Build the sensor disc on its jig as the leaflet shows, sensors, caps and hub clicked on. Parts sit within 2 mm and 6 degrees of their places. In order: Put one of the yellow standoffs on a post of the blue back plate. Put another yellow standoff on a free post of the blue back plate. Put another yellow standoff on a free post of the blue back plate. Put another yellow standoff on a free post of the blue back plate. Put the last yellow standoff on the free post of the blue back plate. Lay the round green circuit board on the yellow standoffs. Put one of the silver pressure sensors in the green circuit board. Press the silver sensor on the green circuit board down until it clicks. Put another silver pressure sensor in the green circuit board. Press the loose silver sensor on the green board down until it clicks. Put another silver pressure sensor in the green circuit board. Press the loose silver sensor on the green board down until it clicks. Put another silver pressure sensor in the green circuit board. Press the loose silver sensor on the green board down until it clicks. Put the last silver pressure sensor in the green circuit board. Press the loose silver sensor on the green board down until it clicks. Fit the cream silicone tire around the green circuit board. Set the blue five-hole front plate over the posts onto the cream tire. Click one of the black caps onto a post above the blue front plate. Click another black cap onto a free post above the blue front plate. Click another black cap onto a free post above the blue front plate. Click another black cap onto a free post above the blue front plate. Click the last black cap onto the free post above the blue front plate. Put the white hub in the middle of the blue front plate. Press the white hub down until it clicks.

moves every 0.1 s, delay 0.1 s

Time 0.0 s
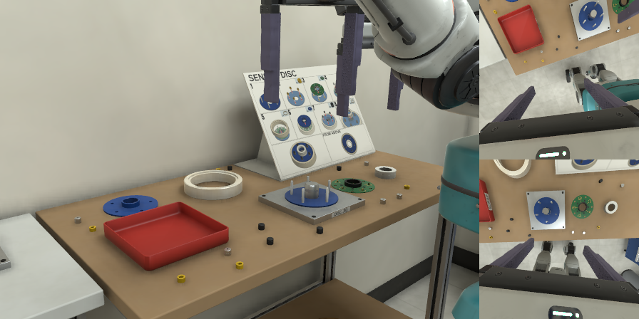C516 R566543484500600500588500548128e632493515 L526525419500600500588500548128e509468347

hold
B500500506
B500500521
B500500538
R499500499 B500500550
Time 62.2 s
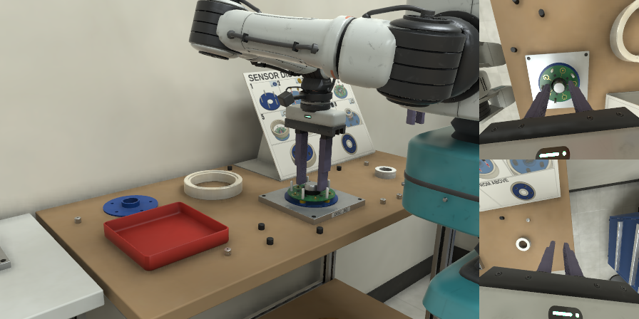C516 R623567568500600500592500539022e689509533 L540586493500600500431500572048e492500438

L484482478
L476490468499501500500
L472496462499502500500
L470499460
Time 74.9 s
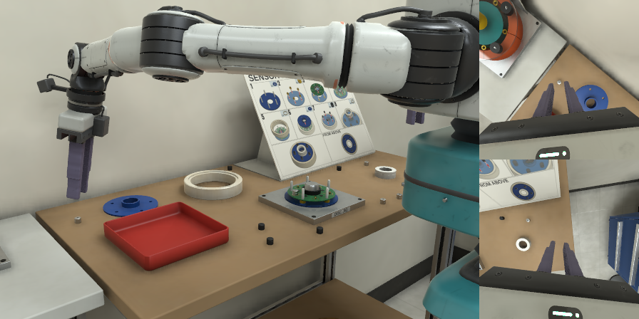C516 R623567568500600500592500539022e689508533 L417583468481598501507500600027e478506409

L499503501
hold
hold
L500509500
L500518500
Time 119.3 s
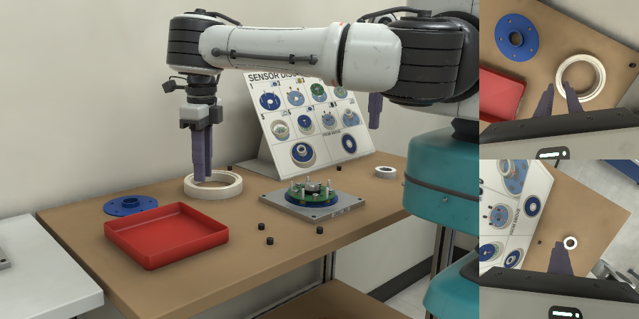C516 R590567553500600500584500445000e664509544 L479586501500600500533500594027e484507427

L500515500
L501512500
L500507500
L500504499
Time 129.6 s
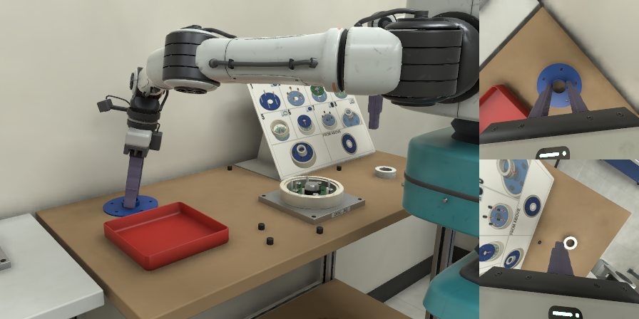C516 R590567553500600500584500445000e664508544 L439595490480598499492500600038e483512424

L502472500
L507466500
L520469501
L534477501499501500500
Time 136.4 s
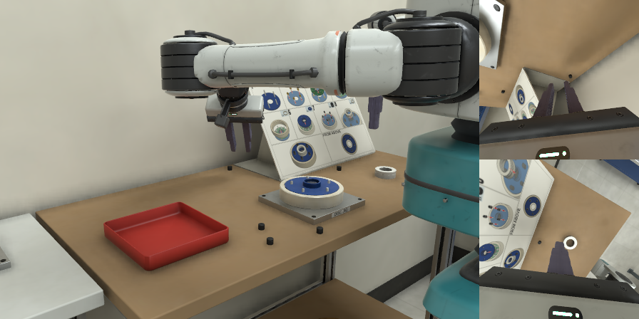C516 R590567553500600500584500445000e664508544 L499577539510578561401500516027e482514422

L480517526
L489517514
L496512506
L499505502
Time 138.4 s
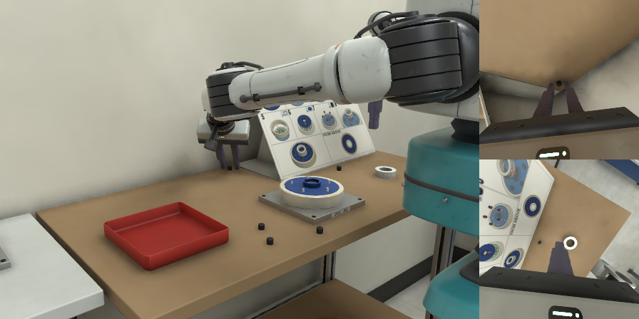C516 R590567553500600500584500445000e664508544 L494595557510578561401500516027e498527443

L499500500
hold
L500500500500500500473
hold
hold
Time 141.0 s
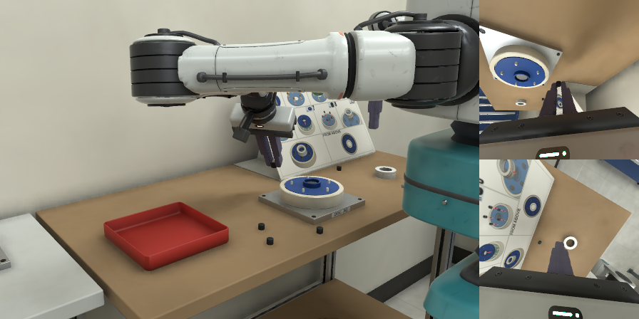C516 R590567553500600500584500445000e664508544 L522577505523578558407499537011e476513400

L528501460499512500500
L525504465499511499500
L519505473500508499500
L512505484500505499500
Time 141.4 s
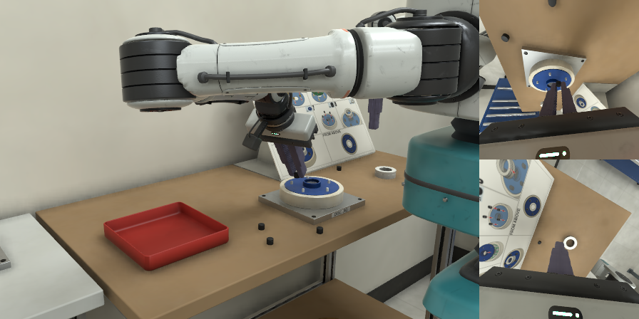C516 R590567553500600500584500445000e664508544 L533578489532578553414500552011e476513389

L505504493
L502502498499501500500
hold
hold
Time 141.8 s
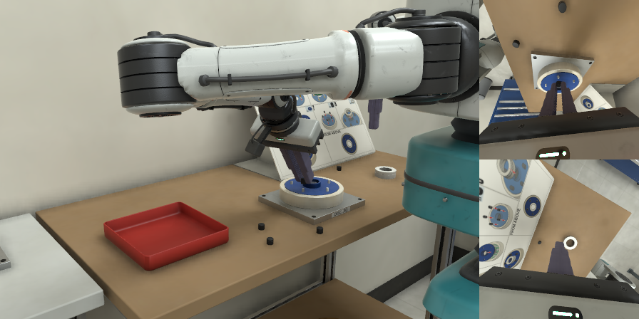C516 R590567553500600500584500445000e664508544 L535579485534578552416500555011e476514386

hold
L499502501
L499504501
L500505500
L500505500
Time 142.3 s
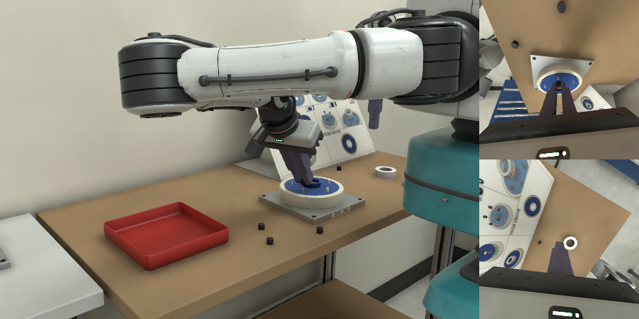C516 R590567553500600500584500445000e664508544 L535580486534579552416500555011e476514386

L500506500
L500507500
L500507500
L500506500
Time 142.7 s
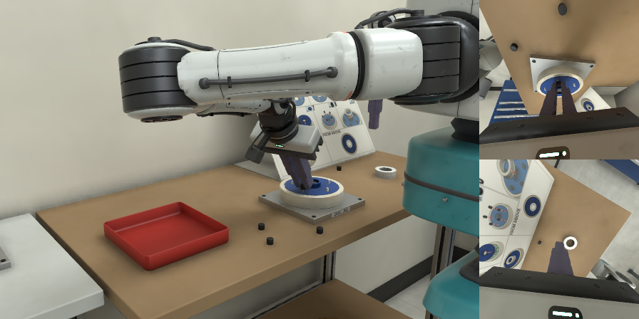C516 R590567553500600500584500445000e664508544 L535583486534578552416500554011e476515387

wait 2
L500503500
L500504500
L500505500
L500506500
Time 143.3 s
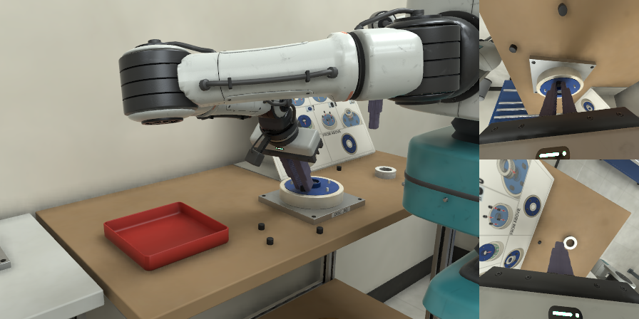C516 R590567553500600500584500445000e664508544 L535584486534578552416500555011e476516387

hold
hold
L500503501
L500501501499500500510
hold
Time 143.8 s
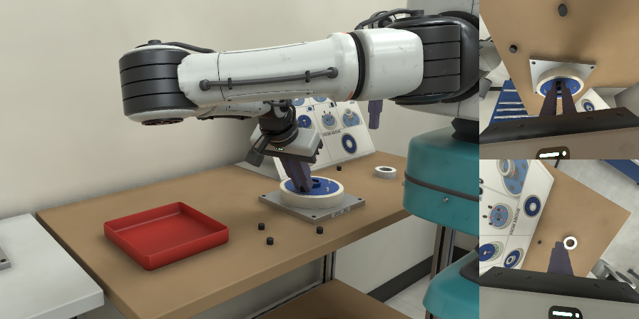C516 R590567553500600500584500445000e664508544 L535584486534578552416500555011e476516387

hold
hold
hold
hold
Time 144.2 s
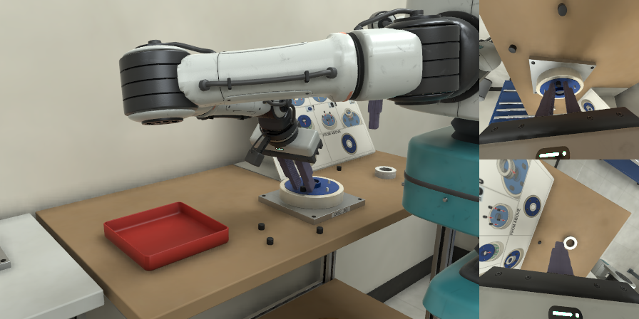C516 R590567553500600500584500445000e664508544 L535584486534579552416500555021e476516387

L500498499
L500493499
L500487498499500501506
L501485491495500504500e499487504
L503485483491500506500e499481509
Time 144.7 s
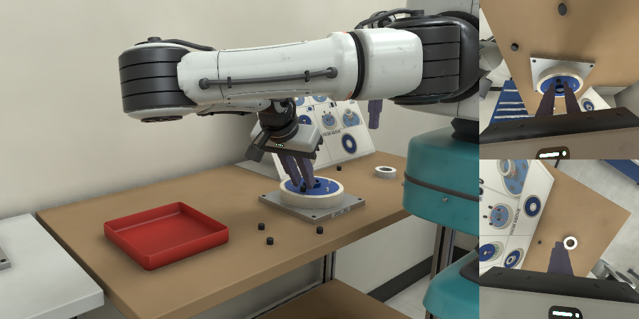C516 R590567553500600500584500445000e664508544 L535582486534579552416500555021e476515387

L504490477487500508500
L503495473485500509500
L503498472484500510500
L504499471484500510500
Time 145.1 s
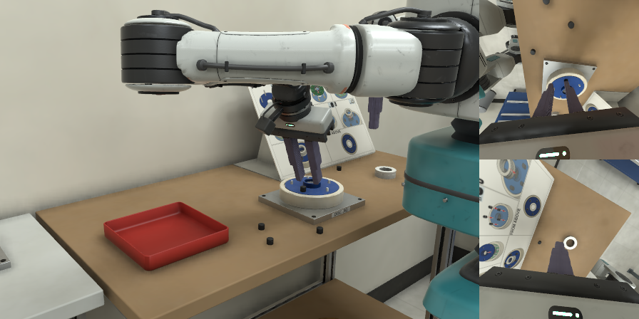C516 R590567553500600500584500445000e664508544 L536577478525588539416500554027e476507392

L504502471484500510500
L503504472485500510500
L503509473485500509500
L503514476486500508500
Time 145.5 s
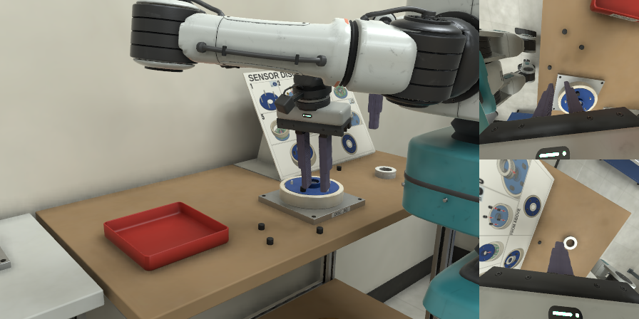C516 R590567553500600500584500445000e664508544 L538577465511598517416500554027e477502403

L502516483490500506500
L501514491495500503500
L500508496
hold
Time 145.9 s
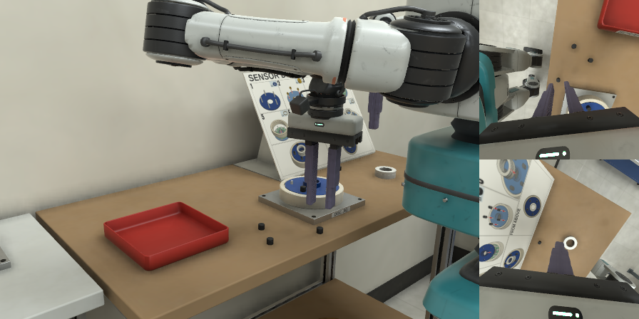C516 R590567553500600500584500445000e664508544 L539584456500600500416500554027e479502412

hold
hold
L501509500e501501503
L501519500
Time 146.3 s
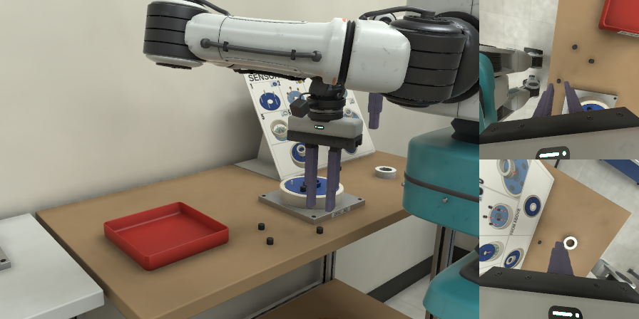C516 R590567553500600500584500445000e664508544 L539584456500600500416500554027e479502412

L501523500
L500523500
L500519500
L500512500
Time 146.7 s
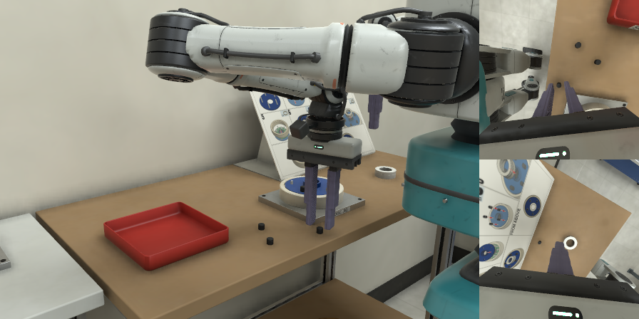C516 R590567553500600500584500445000e664508544 L539594456500600500416500554027e479507414

L500506500
hold
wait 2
L500499500500500500473
hold
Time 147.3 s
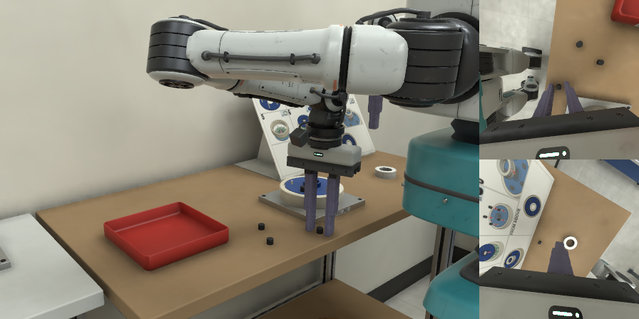C516 R590567553500600500584500445000e664508544 L539597456500600500416500554027e479509415

L500500500
hold
hold
hold
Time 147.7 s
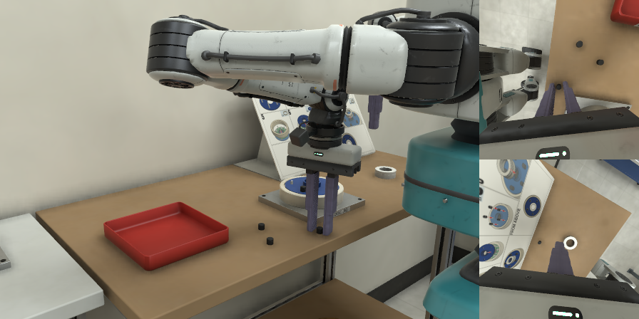C516 R590567553500600500584500445000e664508544 L539597456500600500416500554012e479509415

hold
hold
L500496500
L500489500
L500479501
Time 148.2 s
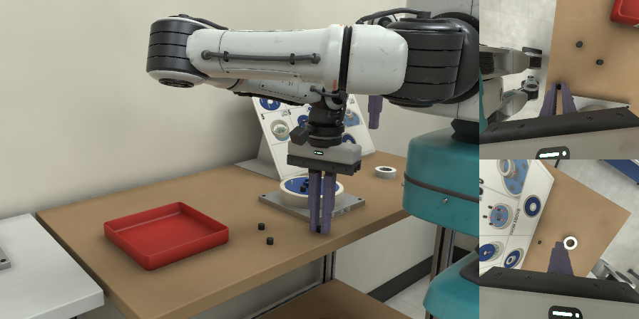C516 R590567553500600500584500445000e664508544 L539596456500600500416500554012e479509415

L501469504
L504466513
L508471526e510482523
L512481539e515486535
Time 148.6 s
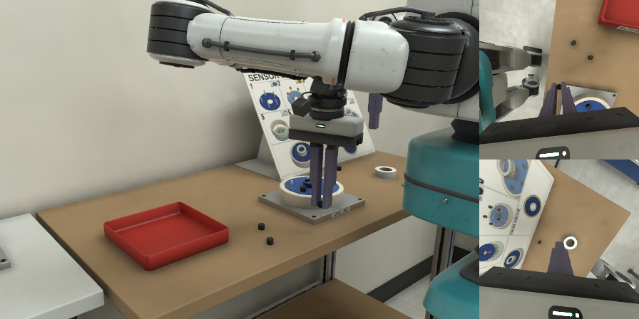C516 R590567553500600500584500445000e664508544 L540582460500600500416500554012e480502415

L514492548
L513500547
L511504540
L508505529
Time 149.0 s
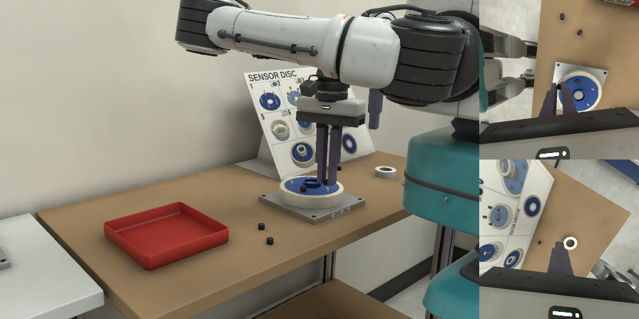C516 R590567553500600500584500445000e664508544 L546579479500600499416501554012e487499431

L504504516
L501503506
hold
L500501500
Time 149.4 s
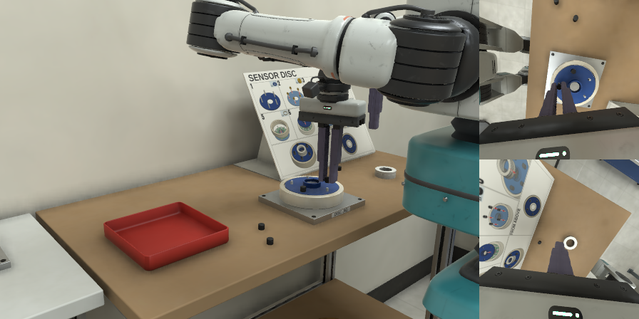C516 R590567553500600500584500445000e664508544 L547581485500600500416500554012e491501437

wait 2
L500500500
hold
L500501500
L500503501
L500504501
L500505500
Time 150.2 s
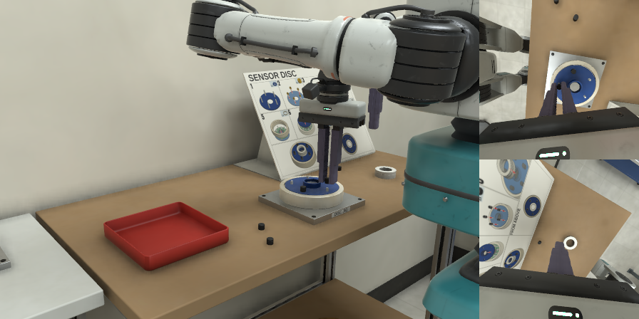C516 R590567553500600500584500445000e664508544 L548582485500600500416500554012e491501437

L500506500
L500507500
L500507500
L500507500
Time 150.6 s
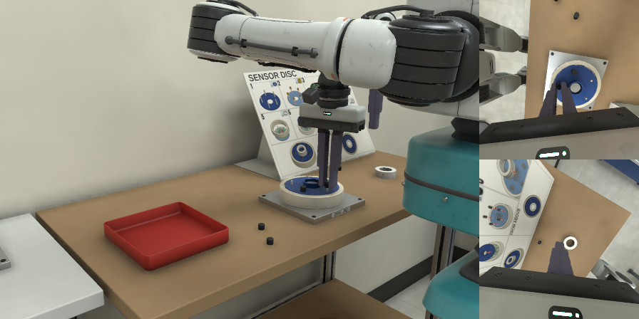C516 R590567553500600500584500445000e664508544 L548584485500600500416500554012e491502438

L500505500
hold
hold
L500504500
L500505500
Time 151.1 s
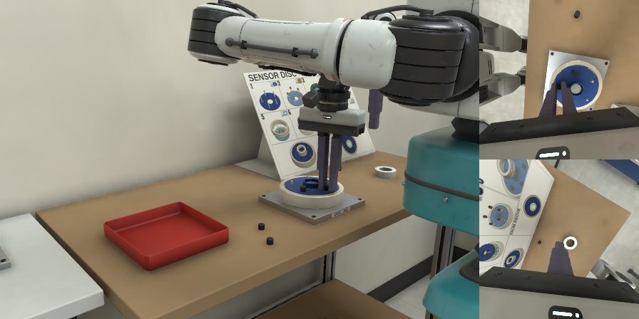C516 R590567553500600500584500445000e664508544 L548586485500600500416500554012e491503438

L500506500
L500506500
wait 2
L500504500
L500501500500500500510
L500501500500500500509
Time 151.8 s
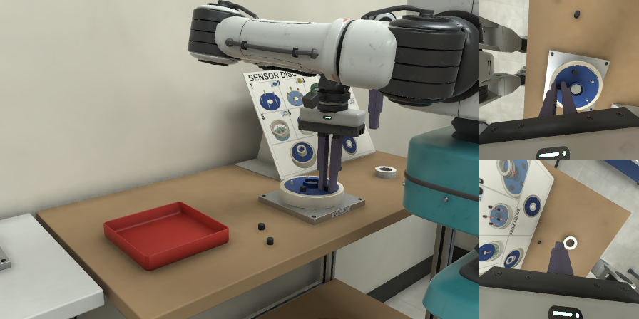C516 R590567553500600500584500445000e664508544 L548586485500600500416500554012e491503438

hold
hold
L500499501
L500493500
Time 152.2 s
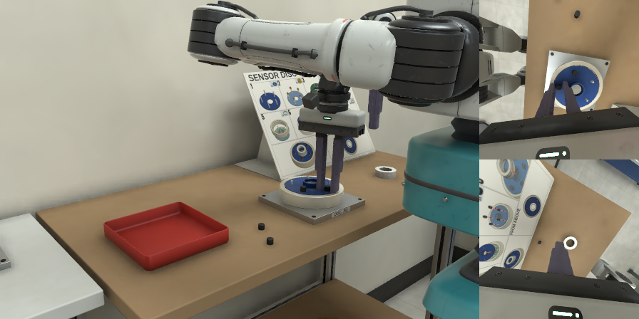C516 R590567553500600500584500445000e664508544 L548586485500600500416500554021e491504438

L499487499
L494482496
L487481491500500500506
L476485484
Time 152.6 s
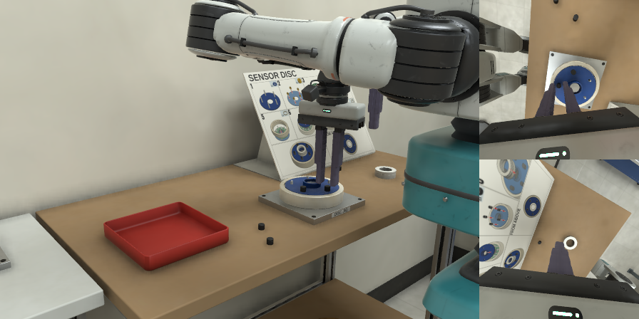C516 R590567553500600500584500445000e664508544 L547581485500600500416500554021e490501436

L466492476
L461497473499500500500e480496457
L459499472
L459500472
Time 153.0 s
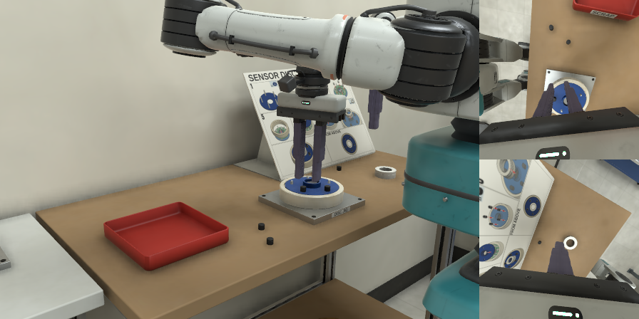C516 R590567553500600500584500445000e664508544 L533577475500600501416500554027e482499421

L460503472
L464509475
L470515479
L481517487
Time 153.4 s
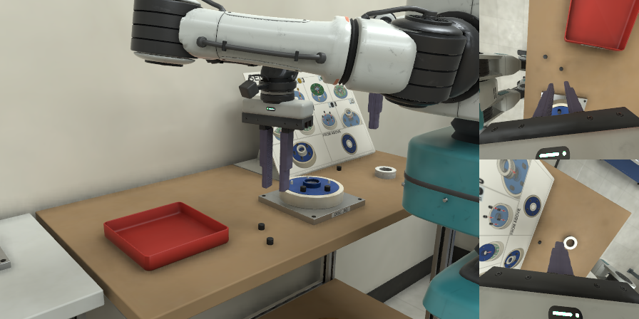C516 R590567553500600500584500445000e664508544 L516578464500600500416500554027e477501400

L491515494
L496508498
hold
hold
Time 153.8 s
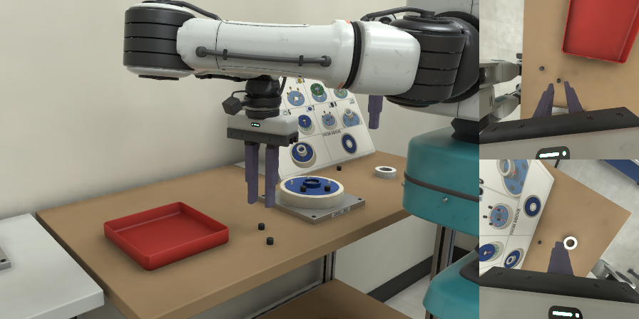C516 R590567553500600500584500445000e664508544 L511584460500600500416500554027e476504395

hold
L501509500
L502519500e500503505
L501524500e500507505
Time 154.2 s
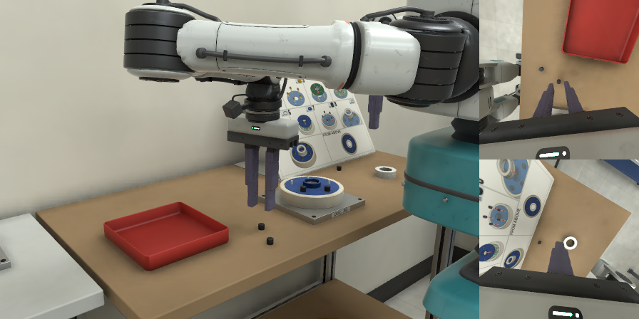C516 R590567553500600500584500445000e664508544 L511587460500600500416500554027e476505395

L500522500e500508504
L500518499e500509502
L500512500
L500506500
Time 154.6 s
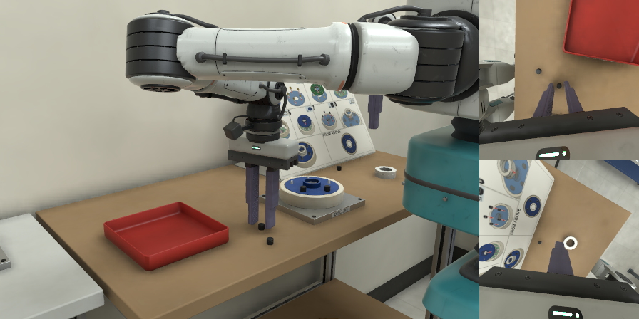C516 R590567553500600500584500445000e664508544 L511596460500600500416500554027e476508397

hold
L500500500
hold
L500500500500500500473
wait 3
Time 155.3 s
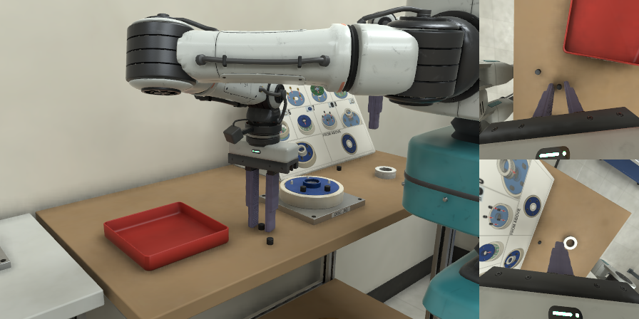C516 R590567553500600500584500445000e664508544 L511597460500600500416500554027e476509397

hold
hold
L500499500
L500493500
L500485500
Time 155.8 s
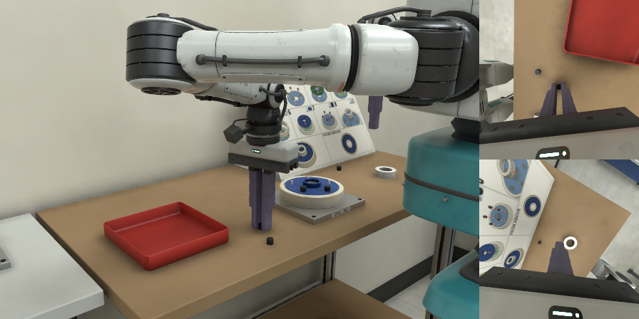C516 R590567553500600500584500445000e664508544 L511596460500600500416500554011e476509397

L501474502
L504466506
L509467517
L515475529
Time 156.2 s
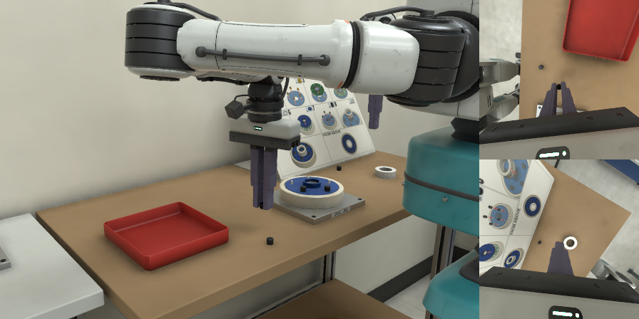C516 R590567553500600500584500445000e664508544 L512584462500600500416500554011e476504396

L520486540e509490547
L522495546e513492551
L523499548
L523501546
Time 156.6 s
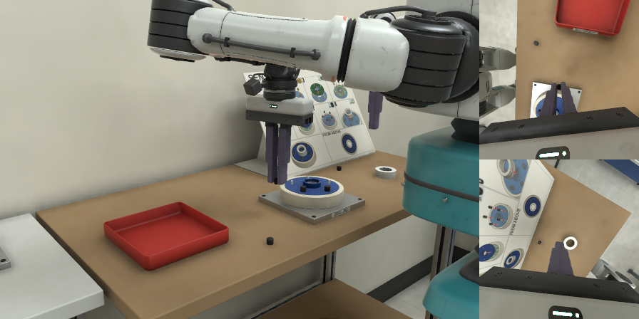C516 R590567553500600500584500445000e664508544 L521579480500600499416500554011e480500415

L521503540
L517505533
L510505521
L504504509
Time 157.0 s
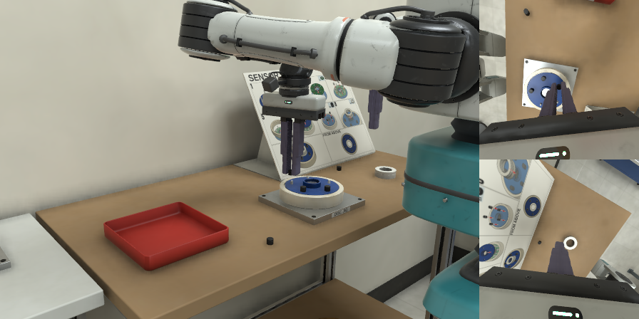C516 R590567553500600500584500445000e664508544 L529580494500600499416500554011e488501433

hold
L500501500
hold
hold
hold
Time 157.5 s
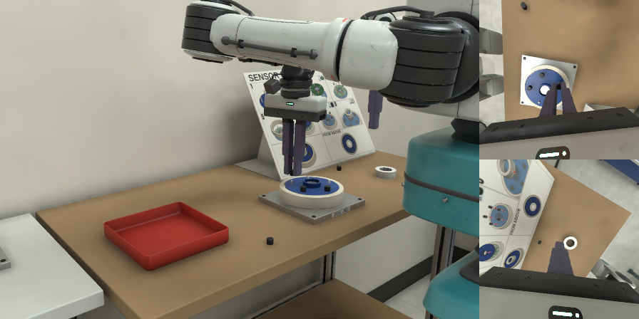C516 R590567553500600500584500445000e664508544 L530581497500600500416500554011e489502435

hold
L499502500
L499504500
L499505500
L500505500
L500506500
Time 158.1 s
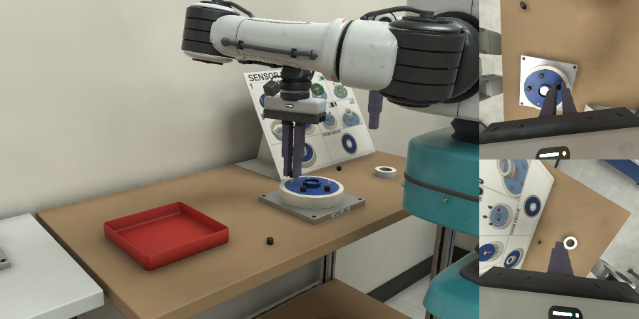C516 R590567553500600500584500445000e664508544 L530582497500600500416500554011e489503435

L500507500
L500507500
L500506500
hold
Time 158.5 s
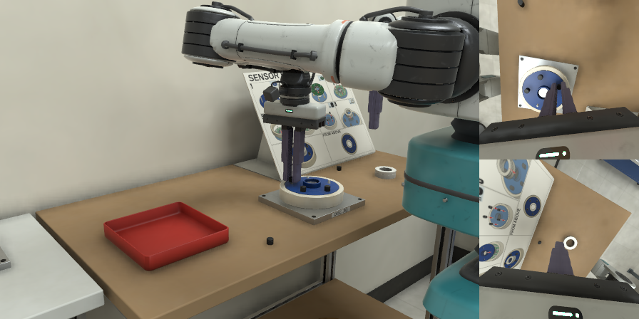C516 R590567553500600500584500445000e664508544 L529585497500600500416500554011e489504435

L500501500
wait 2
L500503500
L500504500
L500506500
L500507500
hold
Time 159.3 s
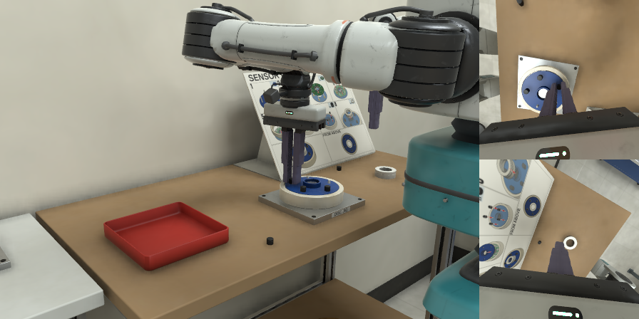C516 R590567553500600500584500445000e664508544 L529586497500600500416500554011e489505435

hold
L500503500
L500501500500500500510
hold
hold
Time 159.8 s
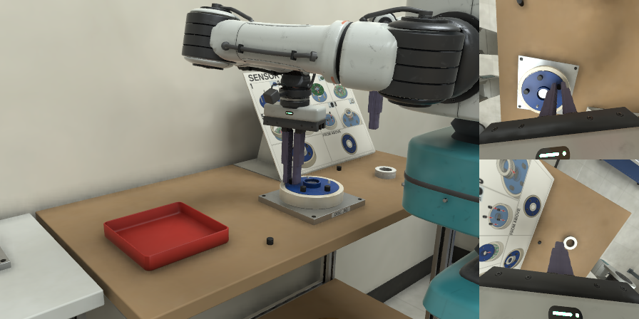C516 R590567553500600500584500445000e664508544 L529586497500600500416500554011e489505435

hold
hold
hold
L500498500
L500493500
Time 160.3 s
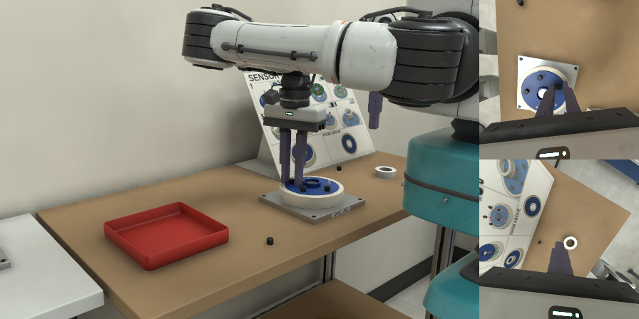C516 R590567553500600500584500445000e664508544 L530586497500600500416500554021e489505435

L500487499
L498482494
L496481486500500500506
L492485473
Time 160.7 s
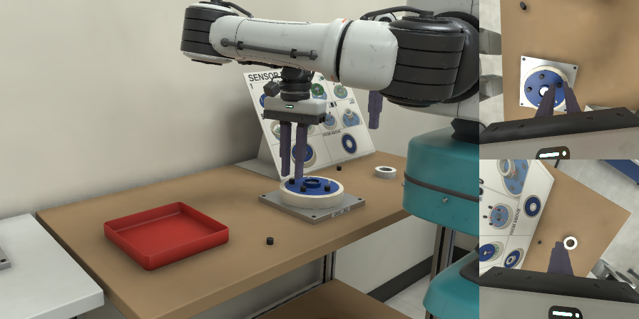C516 R590567553500600500584500445000e664508544 L529581496500600500416500554021e488502434

L489491462
L486496455
L486499453e484496456
L486501452
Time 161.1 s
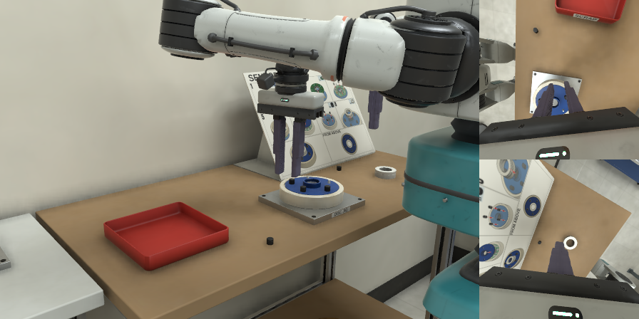C516 R590567553500600500584500445000e664508544 L525576481500600501416499554027e482500420

L486501452
L486501452
L486503453
L487509457
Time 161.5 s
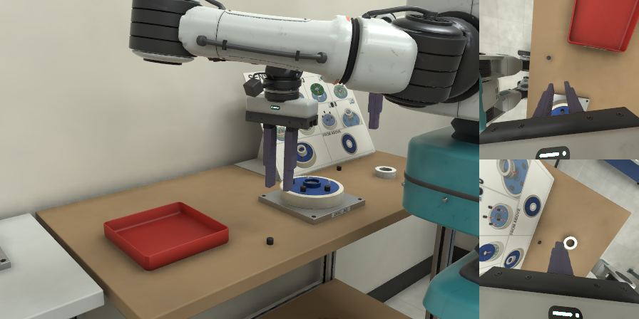C516 R590567553500600500584500445000e664508544 L519576463500600501416499554027e476500398

L490516464
L494517478
L497514491
L499508497
